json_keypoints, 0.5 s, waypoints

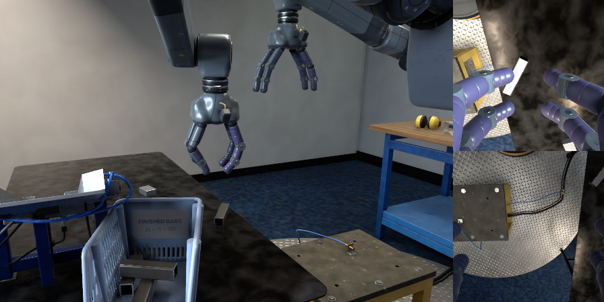R 563 89 1142, 0 0 -100, 0 100 0, 151, tips 22 -87 176, 22 87 176, -22 87 176, -22 -87 176. L 422 383 969, 8 -2 -100, 15 99 0, 33, tips 22 26 176, 22 -26 176, -22 -26 176, -22 26 176. Camera -373 718 1210, 88 -41 -23, -42 -91 0
{"right": {"points": [562.6, 89.6, 1262.0, 562.7, 3.8, 1142.0, 562.8, 175.1, 1141.9], "thumb": [22.1, -87.4, 176.0], "index": [22.1, 87.2, 176.1], "middle": [-22.1, 87.2, 176.1], "ring": [-22.1, -87.2, 176.1]}, "left": {"points": [412.1, 384.4, 1089.0, 426.3, 408.9, 969.4, 418.2, 356.2, 969.6], "thumb": [22.1, 26.2, 175.9], "index": [22.1, -26.3, 176.0], "middle": [-22.1, -26.5, 175.6], "ring": [-22.1, 25.9, 175.7]}}

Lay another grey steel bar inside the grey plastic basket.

{"right": {"points": [562.8, 89.6, 1261.8, 562.8, 3.9, 1141.9, 562.9, 175.2, 1141.8]}, "left": {"points": [456.1, 348.6, 1002.6, 480.0, 365.3, 883.2, 451.1, 320.8, 882.9], "thumb": [22.1, 25.6, 175.4], "index": [22.1, -25.7, 176.1], "middle": [-22.1, -26.2, 175.5], "ring": [-22.1, 25.2, 175.7]}}
